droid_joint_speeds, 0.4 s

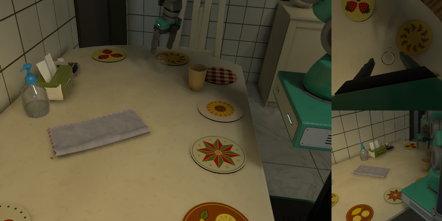R joints 39 48 21 49 0 47 0, 599 -428 866, 21 -16 -97, -62 -78 0, 86. Torso joints 542. Camera 454 792 1357, 7 -83 -55, -99 -12 5

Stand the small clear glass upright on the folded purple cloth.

[0.01, 0.11, 0.02, -0.04, 0.00, -0.10, -0.01, 0.22, 0.000]
